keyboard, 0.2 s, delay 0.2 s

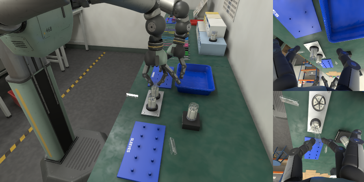R 71 410 639, 2 99 -11, 100 -2 2, 14, tips 0 -17 145, 23 94 136, 0 15 147, -23 96 135. L 169 462 814, -23 93 -30, 80 0 -60, 105, tips 0 62 145, 23 -102 129, 0 -61 147, -23 -102 129. Base. Camera 568, -2 58 81, 100 3 0

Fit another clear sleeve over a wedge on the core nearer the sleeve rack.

R> d2 f2 w5 e1 x14
